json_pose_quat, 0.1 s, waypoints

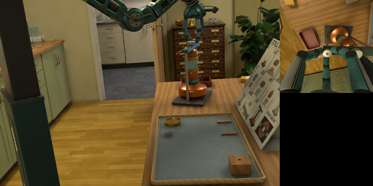R 651 -52 261, 1 0 -100, -99 -13 -1, 23, tips 0 -18 153, 20 11 153, -16 9 153. Base. Camera -283 -1184 484, 46 83 -30, 86 -50 -9
{"arm": {"position": [0.651, -0.052, 0.261], "rotation": [0.003, -0.752, 0.659, -0.001], "gripper": 0.023, "thumb": [0.000, -0.018, 0.153], "index": [0.020, 0.011, 0.153], "middle": [-0.016, 0.009, 0.153]}, "base": [0.000, 0.000, 0.000]}

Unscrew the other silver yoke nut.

{"arm": {"position": [0.650, -0.051, 0.261], "rotation": [0.003, -0.756, 0.654, -0.001], "gripper": 0.007, "thumb": [0.000, -0.014, 0.151], "index": [0.013, 0.007, 0.150], "middle": [-0.010, 0.006, 0.150]}}
